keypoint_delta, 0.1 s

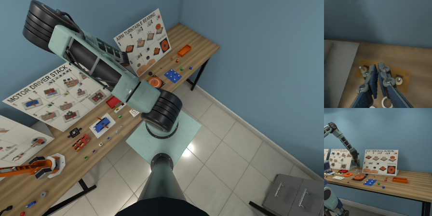R -390 695 548, -59 77 23, 35 -1 94, 4. Base. Camera 735, 0 93 36, 100 0 0

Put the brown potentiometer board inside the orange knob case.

R501494500502500504498500496
